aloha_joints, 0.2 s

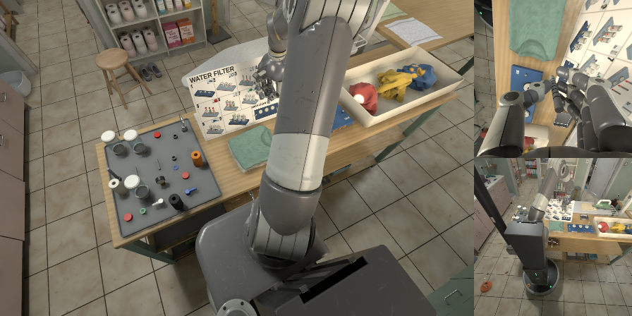R joints 37 34 9 95 -23 60 -54, 559 -296 233, 0 0 -100, 98 20 0, 8, tips 0 -15 175, 30 14 177, 0 16 178, -30 14 177. Torso joints 902. Base. Head -26 60. Camera 0 127 894, 45 -22 -87, -44 -90 0
[0.653, 0.600, 0.157, 1.654, -0.393, 1.049, -0.939, 0.05, 0.000, -0.015, 0.175, 0.030, 0.014, 0.177, 0.000, 0.016, 0.178, -0.030, 0.014, 0.177, 0.902, 0.000, 0.000, 0.000, -0.454, 1.046]

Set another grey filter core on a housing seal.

[0.736, 0.641, 0.138, 1.593, -0.401, 1.069, -1.048, 0.00, 0.000, -0.012, 0.174, 0.030, 0.014, 0.177, 0.000, 0.011, 0.176, -0.030, 0.014, 0.177, 0.902, 0.000, 0.000, -0.001, -0.453, 1.046]
